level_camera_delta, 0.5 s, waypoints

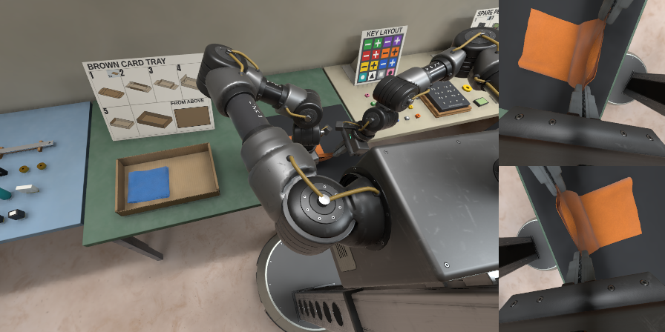R 354 721 461, -27 96 2, -14 -6 99, 2. L 231 729 429, 22 96 14, 34 6 -94, 3. Base. Camera 1606, 4 88 48, 100 -4 0

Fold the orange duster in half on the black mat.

R510532456511492502501 L509528461511507503502 B500500500
